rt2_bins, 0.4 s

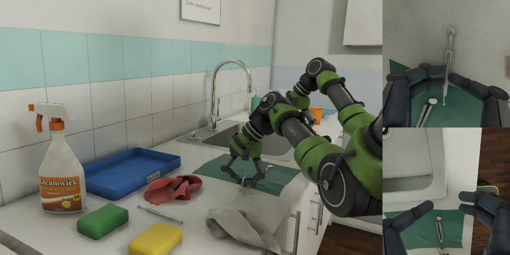R 456 -516 103, -1 0 -100, -100 -2 1, 39, tips 0 -29 130, 12 27 131, -12 27 131. L 498 -156 19, 3 1 -100, 95 30 3, 4, tips 0 11 128, 12 -10 130, -12 -10 130. Base. Camera 184 599 381, 53 -81 -24, -84 -55 1

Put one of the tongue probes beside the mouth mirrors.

0 128 128 128 128 128 128 176 128 128 128 128 128 128 128 128 128 129 72 130 128 128 96 255 128 128 128 128 128 128 128 128 128 128 128 128
